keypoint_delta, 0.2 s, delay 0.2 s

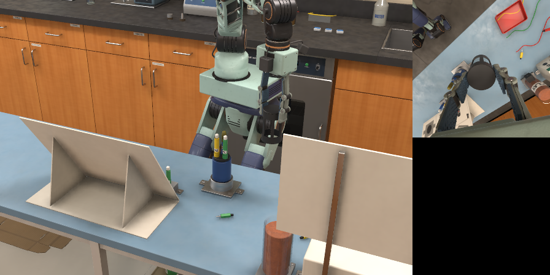R 182 604 1272, 0 100 0, 66 0 -75, 56. Camera 1691, 0 48 88, 100 1 0

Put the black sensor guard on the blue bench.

R507557498523501504478500497
